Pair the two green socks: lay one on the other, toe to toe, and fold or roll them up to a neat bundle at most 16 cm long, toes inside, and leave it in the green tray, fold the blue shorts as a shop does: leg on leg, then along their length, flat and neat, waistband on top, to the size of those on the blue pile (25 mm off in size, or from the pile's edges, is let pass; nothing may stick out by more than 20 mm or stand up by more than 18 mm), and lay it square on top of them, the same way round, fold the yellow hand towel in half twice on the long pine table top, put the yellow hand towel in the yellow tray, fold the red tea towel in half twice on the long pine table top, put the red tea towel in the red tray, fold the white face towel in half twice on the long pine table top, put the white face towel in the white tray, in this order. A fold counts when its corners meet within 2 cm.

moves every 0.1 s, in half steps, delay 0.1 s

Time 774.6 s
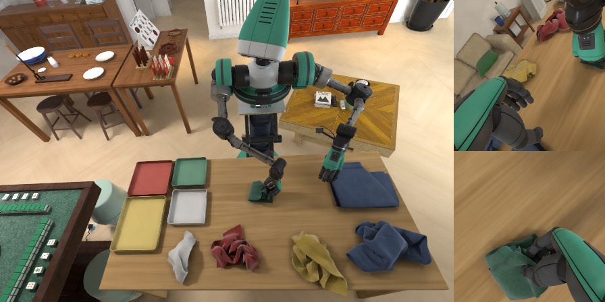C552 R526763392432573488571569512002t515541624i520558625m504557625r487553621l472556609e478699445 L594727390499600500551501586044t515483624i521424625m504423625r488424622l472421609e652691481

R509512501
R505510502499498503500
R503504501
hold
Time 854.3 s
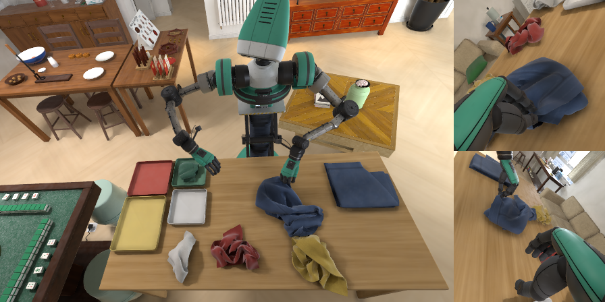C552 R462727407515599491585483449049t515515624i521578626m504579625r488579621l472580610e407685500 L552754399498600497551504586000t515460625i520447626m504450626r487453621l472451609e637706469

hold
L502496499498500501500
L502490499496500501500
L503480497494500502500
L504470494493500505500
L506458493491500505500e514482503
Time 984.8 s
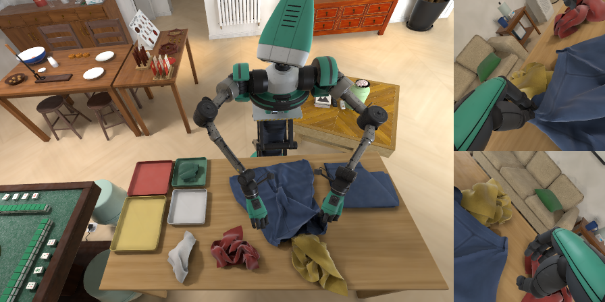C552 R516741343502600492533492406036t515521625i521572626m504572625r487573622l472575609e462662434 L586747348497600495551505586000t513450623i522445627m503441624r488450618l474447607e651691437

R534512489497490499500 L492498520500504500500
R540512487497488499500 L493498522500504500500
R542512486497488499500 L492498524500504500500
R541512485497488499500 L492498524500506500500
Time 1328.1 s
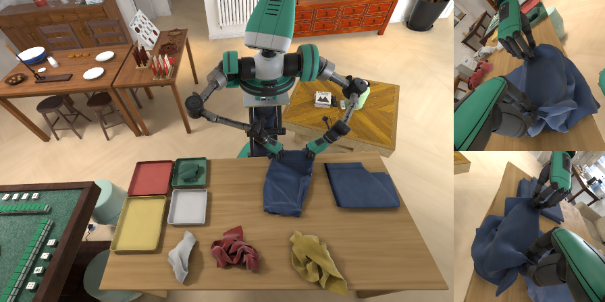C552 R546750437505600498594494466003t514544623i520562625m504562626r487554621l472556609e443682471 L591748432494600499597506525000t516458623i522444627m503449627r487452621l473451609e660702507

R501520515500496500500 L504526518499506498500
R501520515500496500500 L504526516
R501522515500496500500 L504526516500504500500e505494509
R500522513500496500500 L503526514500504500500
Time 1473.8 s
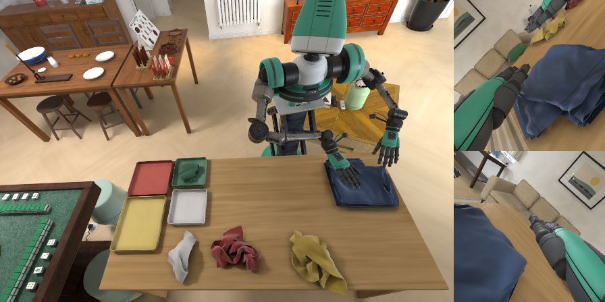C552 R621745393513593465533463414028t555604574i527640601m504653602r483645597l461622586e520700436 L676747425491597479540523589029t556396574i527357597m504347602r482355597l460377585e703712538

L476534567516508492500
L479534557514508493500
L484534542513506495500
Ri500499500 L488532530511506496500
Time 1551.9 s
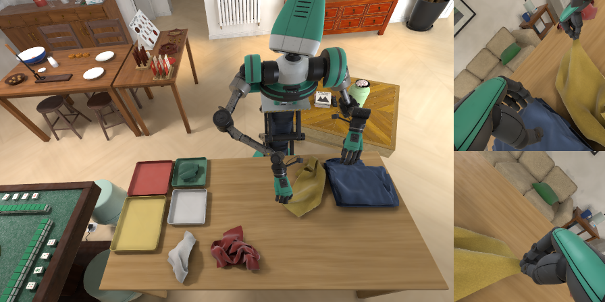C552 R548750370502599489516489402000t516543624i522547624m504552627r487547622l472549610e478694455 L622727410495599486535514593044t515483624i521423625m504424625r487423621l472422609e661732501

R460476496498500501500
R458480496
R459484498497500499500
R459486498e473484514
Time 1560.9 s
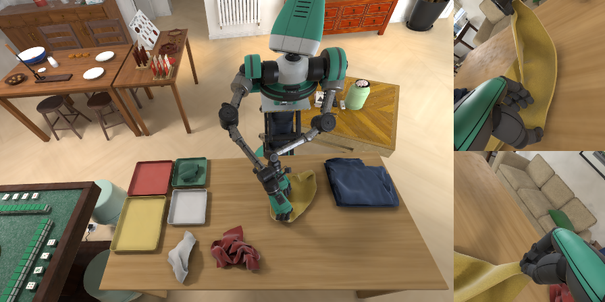C552 R543743348507599488548486414000t516544624i522548624m504552627r487547622l472549610e486682446 L544771390501600499454501589041t515482624i521426625m504426625r487426622l472424609e606712455

L502506499t500495500i500505500m500505500r500505500l500505500
L502506499i500505500m500505500r500505500l500505500e502492493
L502506499t500495500i500505500m500505500r500505500l500505500e503488490
L501506497t500495500i500505500m500505500r500505500l500505500e504490492
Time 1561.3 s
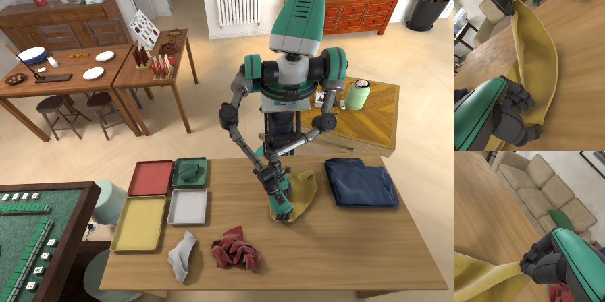C552 R543743348507599488548486414000t516544624i522548624m504552627r487547622l472549610e486682446 L544771390501600499454501589031t515477625i521431625m504432625r487431622l472430609e607710454

Lt500495500i500505500m500505500r500505500l500505500e502492495
L500506500t500494500i500506500m500505500r500505500l501505500
Lt500494500i500506500m500505500r500505500l501505500
L501506502t500494500i500506500m500505500r500505500l500505500e501496497
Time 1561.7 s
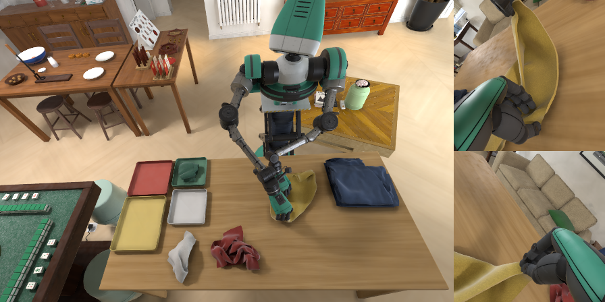C552 R543743348507599488548486414000t516544624i522548624m504552627r487547622l472549610e486682446 L545771389501600499454501589021t515473625i521436626m504437625r487437622l472436609e607708452

Lt500494500i500506500m500505500r500505500l500505500
Lt500494500i500507500m500505500r500505500l500505500
Lt500494500i500507500m500505500r500505500l500505500
Lt500493499i500508499m500505500r500505500l500505500
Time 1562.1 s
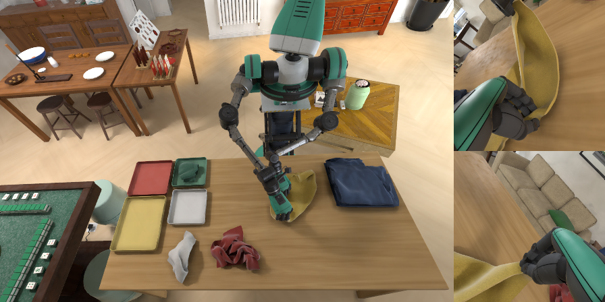C552 R543743348507599488548486414000t516544624i522548624m504552627r487547622l472549610e486682446 L545771389501600499454501589009t515466625i521443626m504442625r487443622l472443609e607707452

Lt500492499i500509498m500506500r500506500l500505500
Lt500496499i500506499m500506500r500506500l500505500
Lt500495499m500502499r500506500
Lt501485496i499509497m501504498
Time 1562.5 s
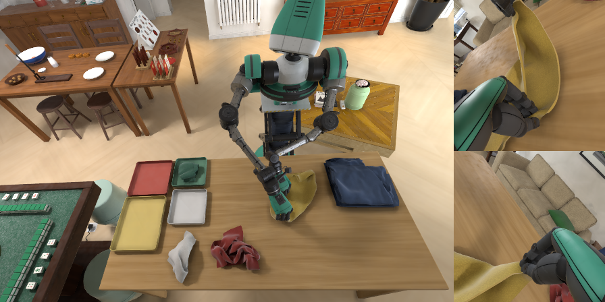C552 R543743348507599488548486414000t516544624i522548624m504552627r487547622l472549610e486682446 L545771389501600499454501589005t515466626i522447627m504446626r487449622l472449609e607707452

Lt502475492i498513495m501506497
L500504504t503469488i498516493m501508496
L500502504e503494497
L500498504e505490492
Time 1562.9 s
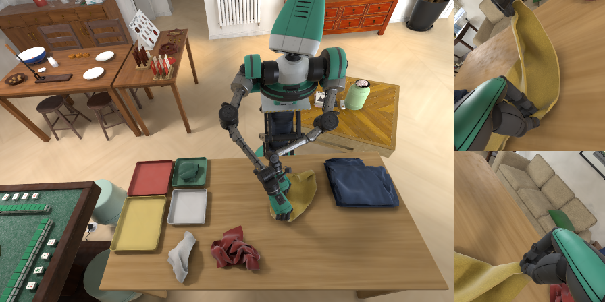C552 R543743348507599488548486414000t516544624i522548624m504552627r487547622l472549610e486682446 L545771389501600499454501589003t514465626i520447626m504446626r487452622l472451609e607707452

L500492504500502500500e507490491
L498486507498502501500e510492492
L499480509497502499500
L500480511497502499500
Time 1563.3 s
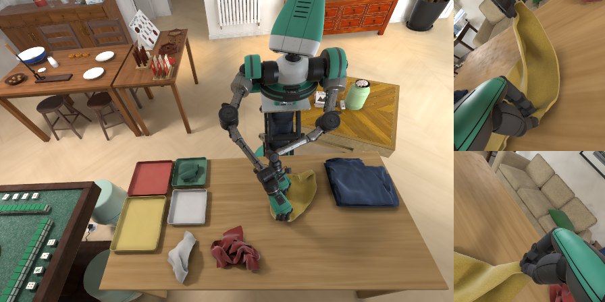C552 R543743348507599488548486414000t516544624i522548624m504552627r487547622l472549610e486682446 L545770390501600499455501589003t514464625i518447626m504446626r487452622l472451609e609705450

L499480509
L498482507499502498500
L498484505499502498500
L498488505
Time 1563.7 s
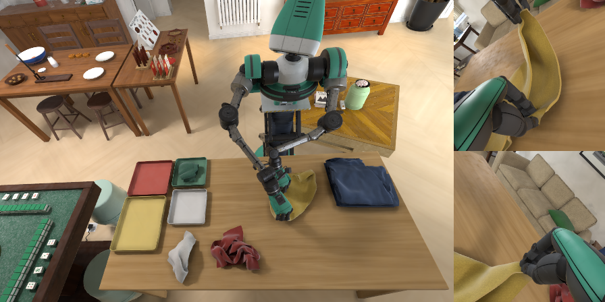C552 R543743348507599488548486414000t516544624i522548624m504552627r487547622l472549610e486682446 L545766392502600497456503590003t514464625i518447626m504446626r487453622l472451609e611704449

L499492503500502500500
hold
hold
hold
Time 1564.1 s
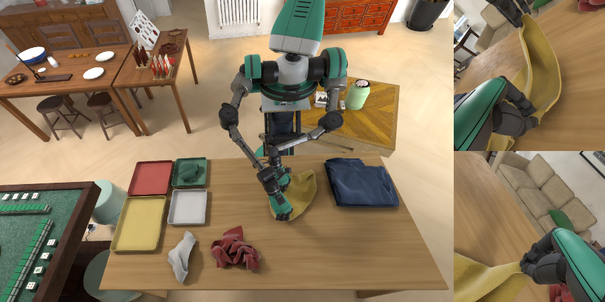C552 R543743348507599488548486414000t516544624i522548624m504552627r487547622l472549610e486682446 L544764392502600497458503590003t514464625i518447626m504446626r487453622l472451609e611704449

hold
R496494501 L503494501498502501500
R491490505 L506486504497504499500
R484482508497502499500 L511474507497506497500
R478474510495504498500 L515462507495510498500
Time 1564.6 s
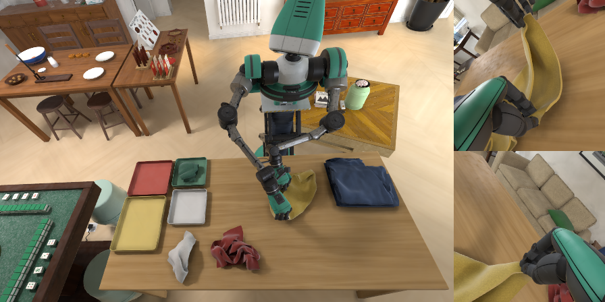C552 R542742349507599487548486414000t516544624i522548624m504552627r487547622l472549610e485682447 L545762392502600496459505591003t514464625i518447626m504446626r487453622l472451609e613704448

R471466515494504496500 L520450508493512498500
R468460518494504496500 L523442511492514496500
R469458520494506496500 L525440510492516496500e550476486
R472456521492506496500 L528440511492516496500e551474487
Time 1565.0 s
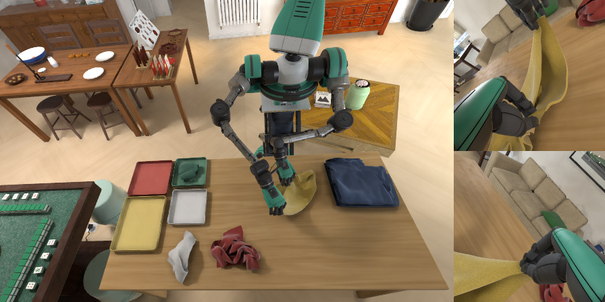C552 R535734351509598482545480413000t516544624i522548624m504552627r487547622l472549610e477679451 L550751394504599490468511594003t514464625i518446626m504446626r487453622l472451609e621702446

R477456524492506496500 L529440508492516496500e550474490
R483456523494506496500 L529438508493514498500
R490458525495506498500 L531440508493514498500
R495456526495506498500e472480523 L530440506491516499500
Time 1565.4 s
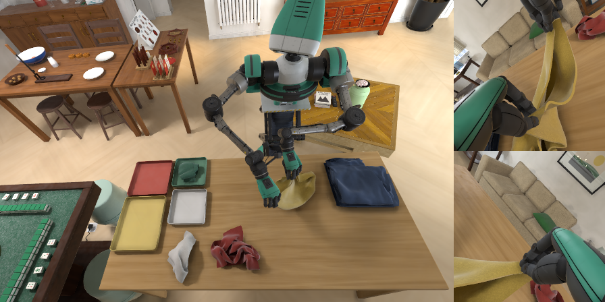C552 R531725356511597477540474412000t516544624i522548624m504552627r487547622l472549610e468676457 L556738396503599484479517596003t514464625i518446626m504446626r487453622l472451609e632696444

R495456527495506498500 L530442506491516499500
R498456529495508498500 L533442507491516499500
R500456528492508496500 L533442507491516499500
R500456530492508496500 L534442506491516499500e551470506
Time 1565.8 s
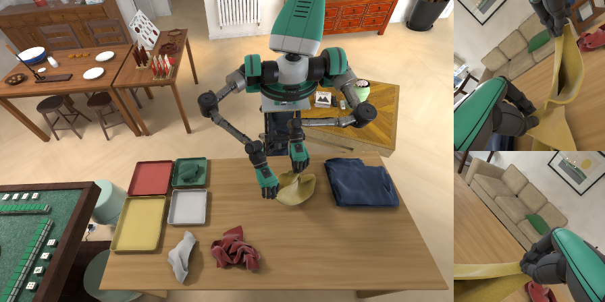C552 R530716362511595472534470411000t516544624i522548624m504552627r487547622l472549610e462672461 L562726397502597476491524597003t515463625i518446626m504446626r487453622l472451609e643692444

R500456530495508498500 L534440504491516499500t503473489e552468508
R500456530495508498500 L534440506491514499500e550470513
R503456531495508498500 L533442507491512499500e548474514
R504454533495508498500 L532440505491512499500
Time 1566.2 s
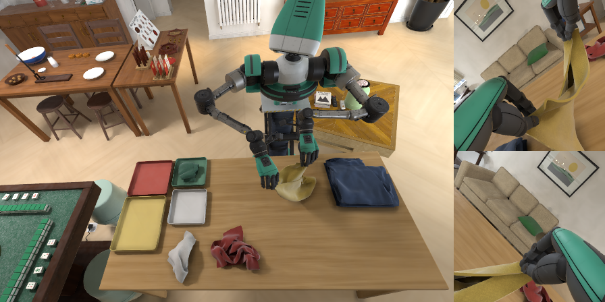C552 R530706368511593466528464411000t516544624i522548624m504552627r487547622l472549610e458671466 L569713398499595470502531595003t515463625i518446627m504446626r487453622l472451609e654685446

R502456533493508498500 L532442505492512501500
R503452531493508498500 L531440503490510502500
R504452535493508498500 L530442506489506500500
R506450538493506498500 L529440504489504500500
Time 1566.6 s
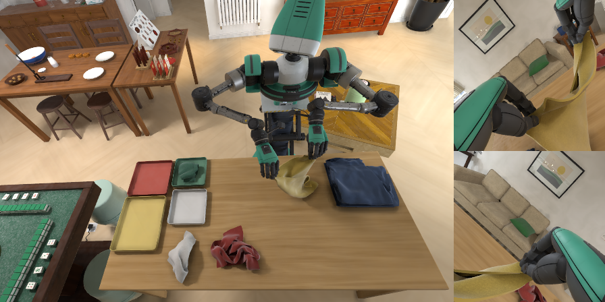C552 R531697375510591461522459411000t516544624i522548624m504552627r487547622l472549610e455669470 L576700398496593463509537592003t515463625i518445627m504446626r487453622l472451609e663681450

R506448540493506498500e490482514 L529440504489504500500e530472519
R510448543491506499500e492480512 L529442504490504502500e531472520
R512448544491508499500 L529440504490504502500
R515450546491508499500 L529442504490504502500
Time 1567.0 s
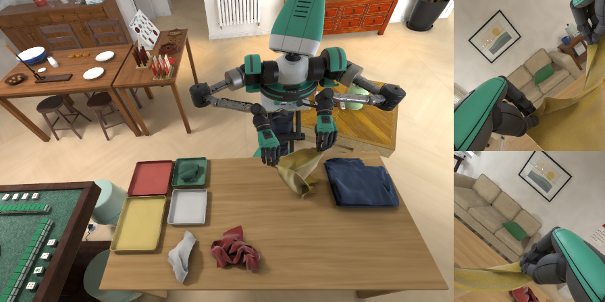C552 R533685383509588454517453413000t516544624i522548625m504552627r487547622l472549610e453666473 L582688399494589456512545589003t515463625i518445627m504446626r487453622l472451609e670675453

R516446543491506499500 L527438503488502502500
R515444541491506499500 L525440504488502502500
R512444538491506499500 L521438505487502500500
R509444535491504499500 L518438504489500500500
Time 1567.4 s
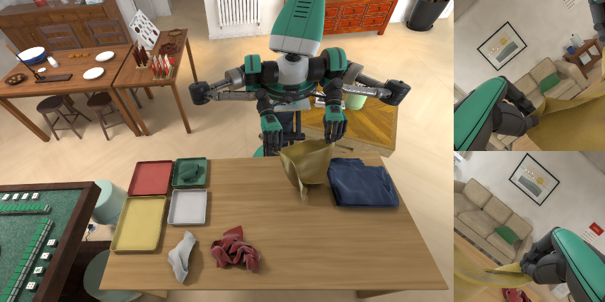C552 R536674392507585448512447416000t516544624i522548625m504552627r487547622l472549610e453663474 L588675399492585448513552584002t515462625i518445627m504445627r487453622l472451609e675672458

R507442530491504499500 L516436503490500502500e511474511
R505440524491504499500 L511436502490500502500
R504438522491504499500 L510436505488500502500
R503440520491504499500 L507440506490500502500
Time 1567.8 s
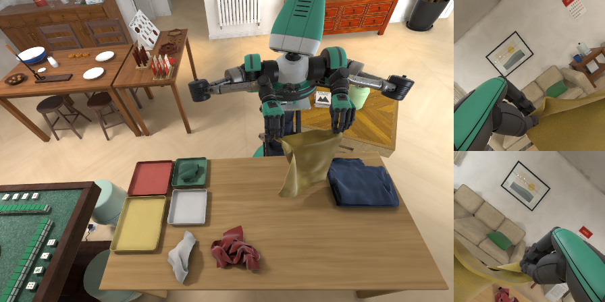C552 R537661398506581442509441420000t516544624i522548625m504552627r487547622l472549610e453659474 L591661400491581442512559580002t515462625i518445627m504445627r487453622l472451609e677667460

R502444516491504499500 L504446505492500501500
R500452513493502498500 L501454502492500501500
R500466506496500500500e500484504 L501468502
R499478503496500500500 L501478502496500501500e500490500
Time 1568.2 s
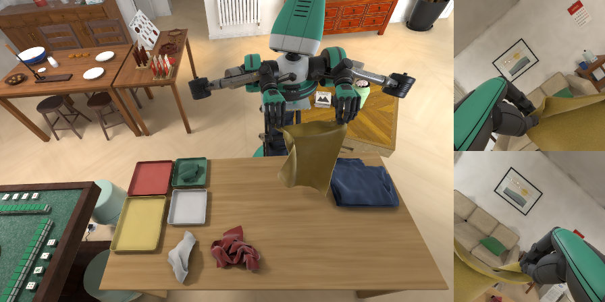C552 R538650401506577437507437423000t516544624i522548625m504552627r487547622l472549610e454656473 L591650400491577437512564576002t515462625i518445627m504445627r487453622l472451609e677664459

Le501490504
hold
R501500502
hold
